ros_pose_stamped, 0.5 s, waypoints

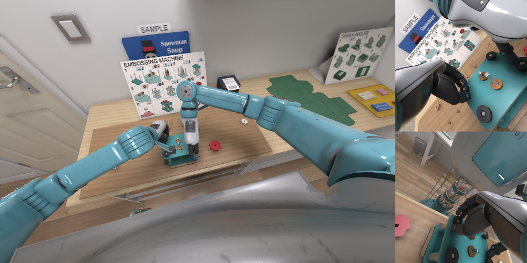R 344 -59 133, -5 1 -100, -97 25 5, 25, tips 15 27 125, 24 67 125, 7 67 125. L 411 53 133, 5 -1 -100, -97 25 -6, 24, tips 15 -28 125, 24 -66 125, 7 -67 125. Base. Camera 112 -17 623, 52 -13 -85, -24 -97 0
right_pose: {position: {x: 0.3436, y: -0.0590, z: 0.1327}, orientation: {x: 0.614, y: -0.789, z: -0.022, w: 0.017}}
right_gripper: {position: 0.0250}
right_thumb: {thumb_x: 0.0153, thumb_y: 0.0272, thumb_z: 0.1245}
right_index: {index_x: 0.0239, index_y: 0.0669, index_z: 0.1250}
right_middle: {middle_x: 0.0065, middle_y: 0.0675, middle_z: 0.1249}
left_pose: {position: {x: 0.4107, y: 0.0532, z: 0.1331}, orientation: {x: -0.613, y: 0.790, z: -0.022, w: 0.018}}
left_gripper: {position: 0.0238}
left_thumb: {thumb_x: 0.0154, thumb_y: -0.0279, thumb_z: 0.1246}
left_index: {index_x: 0.0240, index_y: -0.0661, index_z: 0.1254}
left_middle: {middle_x: 0.0068, middle_y: -0.0671, middle_z: 0.1251}
base: {forward: 0.0000, left: 0.0000, turn_left: 0.000}

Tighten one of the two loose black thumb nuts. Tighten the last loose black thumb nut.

right_pose: {position: {x: 0.3437, y: -0.0587, z: 0.1327}, orientation: {x: 0.483, y: -0.875, z: -0.023, w: 0.012}}
right_gripper: {position: 0.0044}
right_thumb: {thumb_x: 0.0167, thumb_y: 0.0437, thumb_z: 0.1200}
right_index: {index_x: 0.0228, index_y: 0.0599, index_z: 0.1236}
right_middle: {middle_x: 0.0060, middle_y: 0.0602, middle_z: 0.1231}
left_pose: {position: {x: 0.4109, y: 0.0536, z: 0.1320}, orientation: {x: -0.482, y: 0.876, z: -0.020, w: 0.012}}
left_gripper: {position: 0.0023}
left_thumb: {thumb_x: 0.0174, thumb_y: -0.0499, thumb_z: 0.1175}
left_index: {index_x: 0.0221, index_y: -0.0549, index_z: 0.1225}
left_middle: {middle_x: 0.0057, middle_y: -0.0566, middle_z: 0.1216}
